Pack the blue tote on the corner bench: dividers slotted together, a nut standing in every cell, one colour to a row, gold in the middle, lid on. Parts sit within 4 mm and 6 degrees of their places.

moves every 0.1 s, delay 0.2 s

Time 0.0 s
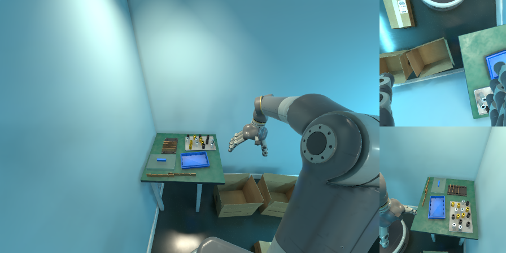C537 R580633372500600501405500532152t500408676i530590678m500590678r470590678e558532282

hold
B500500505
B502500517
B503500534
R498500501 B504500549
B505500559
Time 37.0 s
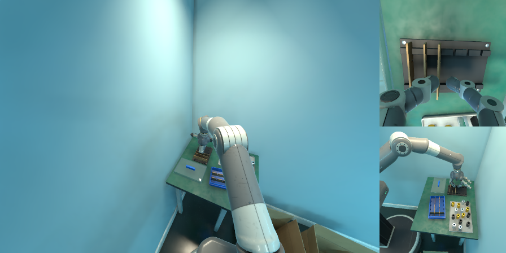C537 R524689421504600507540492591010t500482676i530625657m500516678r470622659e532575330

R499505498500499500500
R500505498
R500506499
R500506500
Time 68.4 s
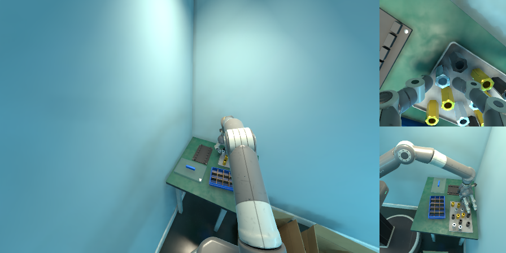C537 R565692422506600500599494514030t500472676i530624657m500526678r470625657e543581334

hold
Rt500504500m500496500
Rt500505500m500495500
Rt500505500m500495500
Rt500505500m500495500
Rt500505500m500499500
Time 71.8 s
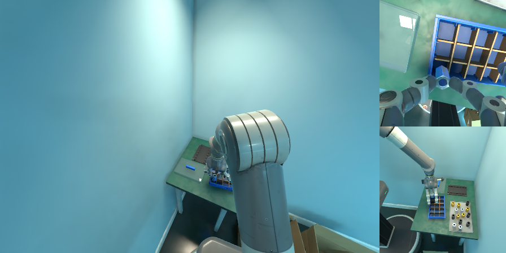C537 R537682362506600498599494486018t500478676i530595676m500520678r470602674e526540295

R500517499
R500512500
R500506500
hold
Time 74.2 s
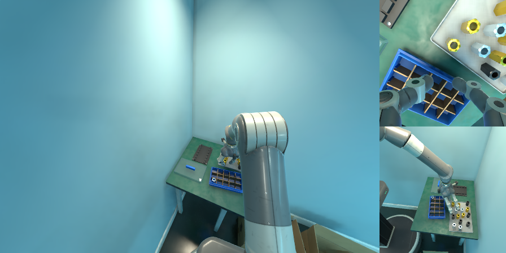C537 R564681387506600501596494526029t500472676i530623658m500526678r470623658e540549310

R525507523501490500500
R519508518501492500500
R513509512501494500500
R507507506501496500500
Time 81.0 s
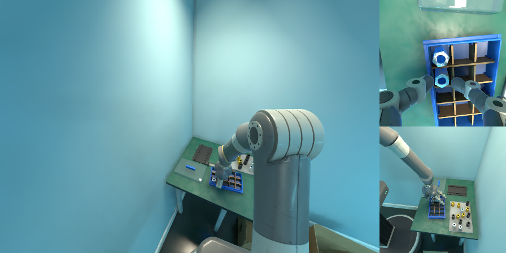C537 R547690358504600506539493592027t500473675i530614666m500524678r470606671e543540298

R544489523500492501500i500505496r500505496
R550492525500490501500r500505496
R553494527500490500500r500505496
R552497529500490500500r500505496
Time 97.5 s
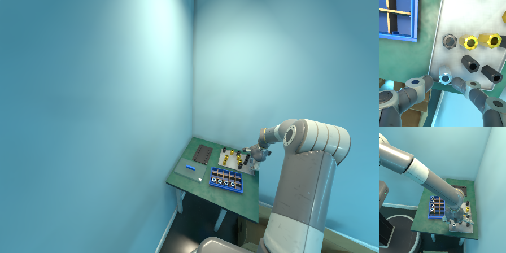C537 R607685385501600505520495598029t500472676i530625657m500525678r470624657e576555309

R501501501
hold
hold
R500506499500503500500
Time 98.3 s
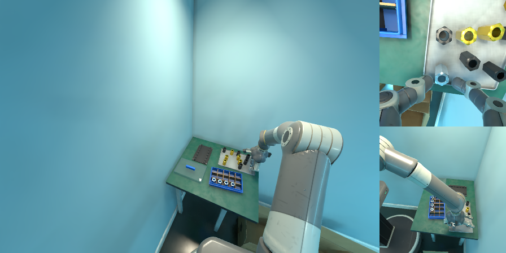C537 R609691386502600505525494597029t500472676i530625657m500525678r470624657e578559312

R500501500
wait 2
Rt500505500m500495500
hold
Rt500505500m500495500
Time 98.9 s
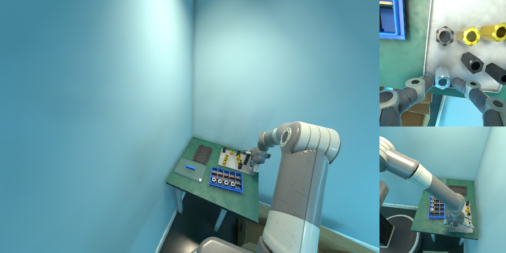C537 R609693386502600506525494597029t500472676i530625657m500525678r470624657e578560313

Rt500505500m500494500
Rt500502499m500495498
Rt500507497i500497503m500488495r500496504
Rt500512495i500493506m500481491r500493506
Rt500513495i500491508m500480492r500493506
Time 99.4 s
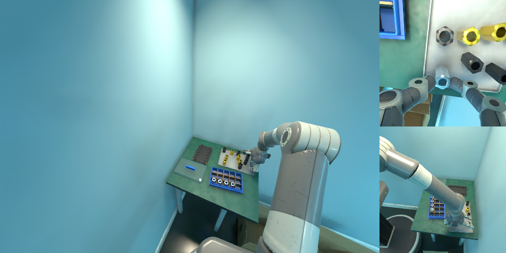C537 R609692386502600506525494597020t500477676i530625657m500521679r470624657e578560313

R500494500t500513495i500492506r500492506
R500484500i500492506r500492506
R496474495i500494505r500492506
R489467488500499500500r500492505
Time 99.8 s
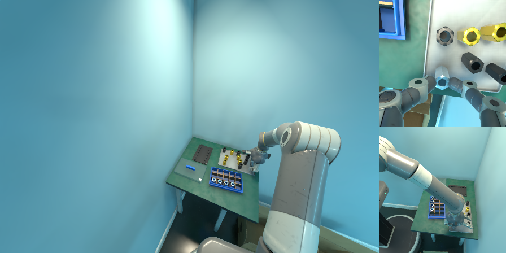C537 R609692385502600505525494597018t500477675i530616665m500519678r470617664e578560313

R478468478500498500500i500499500r500492505
R468475467500497500500i500498501r500492505
R463484461500496500500i500495503r500492504
R461491460499496500500i500494503
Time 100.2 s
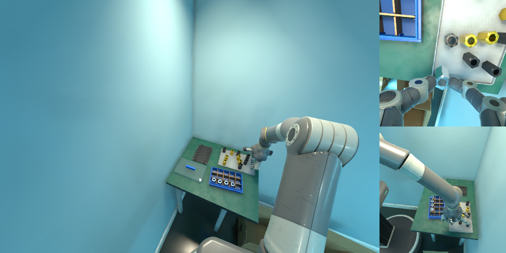C537 R604679380502600506524494597018t500478675i530608670m500519678r470607670e573550304

R463497462499497500500
R467502467499497500500i500496502r500496502
R473505473i500495502r500496502
R479508479499498501500
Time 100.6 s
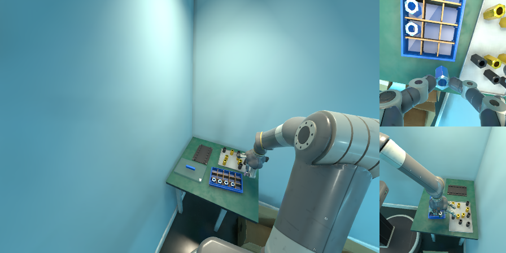C537 R588674363502600507519493598018t500478675i530602673m500519678r470599675e564538291

R484509484499498501500i500496502
R489509488i500497501
R494507493
hold
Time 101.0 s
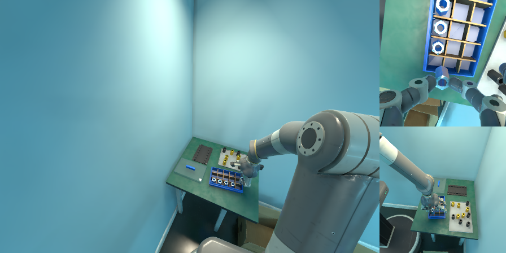C537 R578678353502600506515494599018t500478675i530597675m500519678r470595676e560535286

R500500500
R500499500500499500500
hold
hold
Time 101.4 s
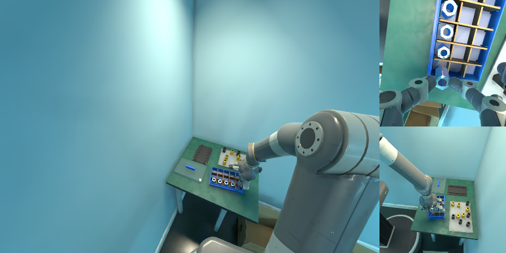C537 R576680351501600506515494599018t500478675i530595676m500519678r470595676e560535286

R501509499
R501518498499500501500
R501522499
R501520499
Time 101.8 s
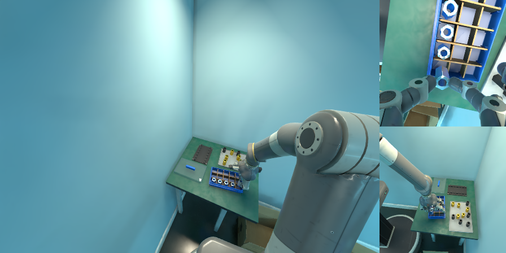C537 R576681351501600506514494599018t500478675i530595676m500519678r470595676e560535288

R500515499
R500511500
R500506500
hold
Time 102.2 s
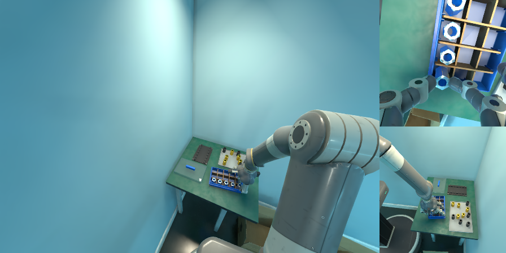C537 R576690350500600505514495599018t500478675i530595676m500519678r470595676e563539294

hold
hold
Rt500510497m500485495
Rt500503499m500495498
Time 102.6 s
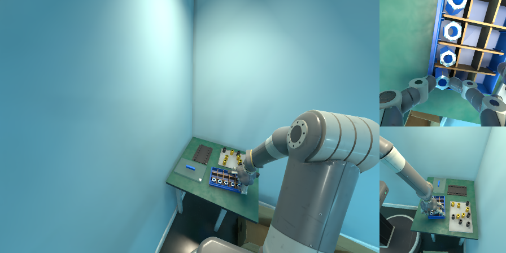C537 R576692350501600505514495599018t500478675i530595676m500519678r470595676e563540295

Rt500499500m500501500
Rt500498500m500502500
Rt500497500m500503500
Rt500497500
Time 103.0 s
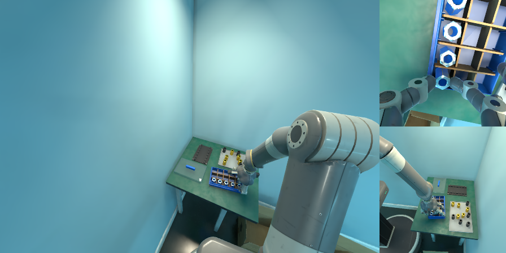C537 R576692350501600505514495599021t500477675i530595676m500521678r470595676e563540295

Rt500498500i500502499m500503500r500502499
Ri500514492r500515492
R501499500t500499500i500520489r500520488
R502490502500498500500t500499500i500518490m500501500r500520487
R504481506500496500500i500513491r500515489
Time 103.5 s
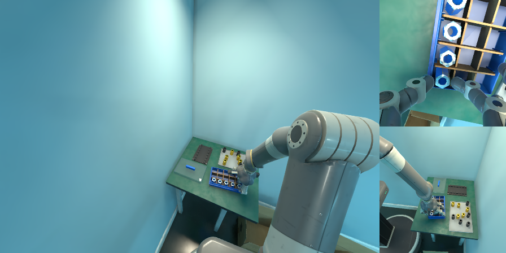C537 R576691351501600505514495599027t500474676i530598674m500524678r470599675e563540295

R512480519500490500500t500499500i500511492r500511492
R522484535500483500500i500508493
R528488547500479500500r500503497
R531491551500476500500i500503498r500501499
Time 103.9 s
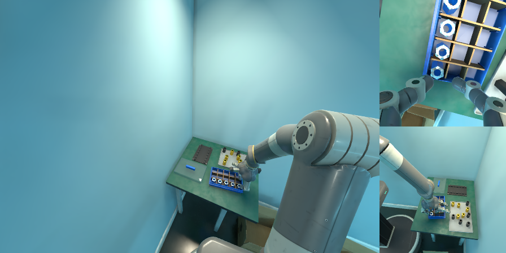C537 R579685355500600506506494600029t500473676i530619662m500525678r470621660e564539293

R531493553500475500500
R532496553501476500500
R532499552501477500500
R531500550501478499500
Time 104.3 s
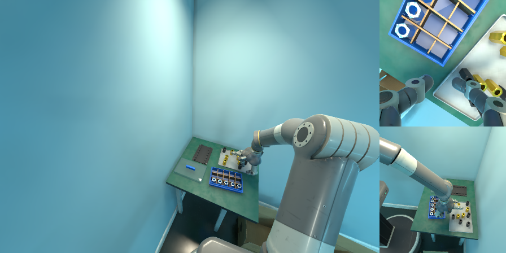C537 R592680377498600505470495595029t500472676i530625657m500525678r470624657e574548301

R527503546501480499500
R523506539501482500500
R520508531502485500500
R517509525502488499500
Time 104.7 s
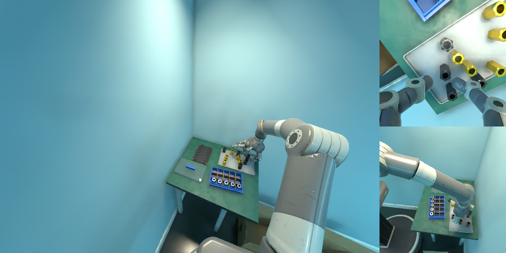C537 R606680399497600504440495580029t500472676i530625657m500525678r470625657e584564314

R511509518501492499500
R506509513501494500500
R504505506
hold
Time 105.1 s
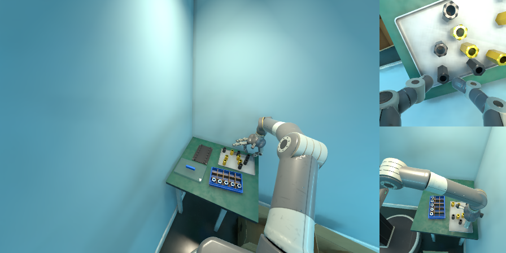C537 R613684410496600503426494567029t500472676i530625657m500525678r470625657e588579321

R500499500
hold
R499501500
R499507500500502499500
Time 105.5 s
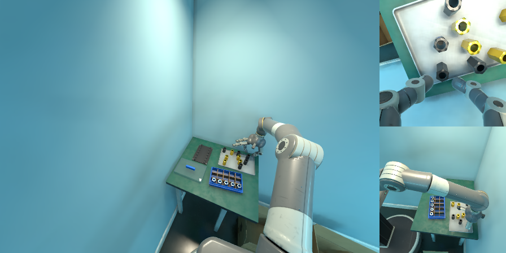C537 R614686412495600504424494565029t500472676i530625657m500525678r470625657e589581322

R499513501500503499500
R499515501
R500512500500501500500
R500506499
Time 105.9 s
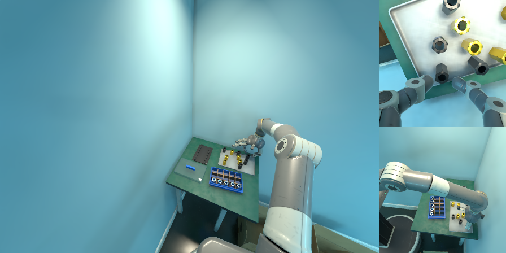C537 R614689412496600504426494567029t500472676i530625657m500525678r470625657e588582323

hold
hold
hold
Rt500504500m500496500
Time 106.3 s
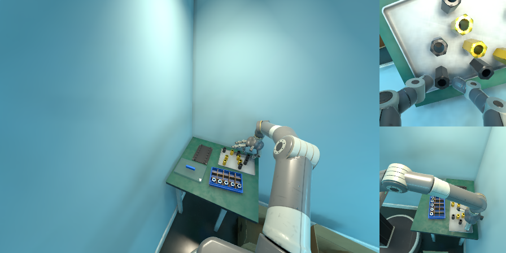C537 R614692412496600504426495567029t500472676i530625657m500525678r470625657e589584324

Rm500495500
Rt500504500m500495500
Rt500504500m500495500
Rt500499500m500495500
Rt500504499i500498502m500493498r500498501
